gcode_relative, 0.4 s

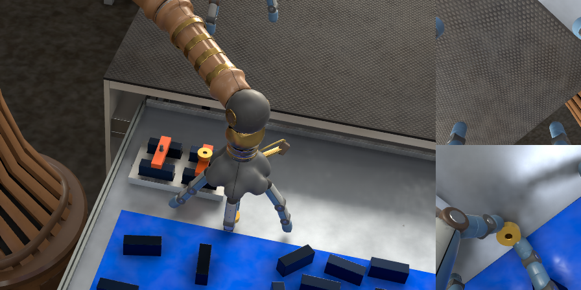R 835 -282 21, 0 0 -100, 14 -99 0, 24, tips 0 -22 177, 116 0 177, 0 22 177, -124 0 174. L 671 94 276, 0 0 -100, 0 -100 0, 195, tips 0 110 179, 110 0 179, 0 -110 179, -110 0 179. Camera 1051 -1281 1147, -19 71 -68, 94 33 8

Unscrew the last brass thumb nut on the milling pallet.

T1 G91 G1 X-0.1 Y0.3 Z-3.4 A0.0 B0.0 C0.0 S8.7
T1 M100 (middle) 0.9 -0.4 0.5
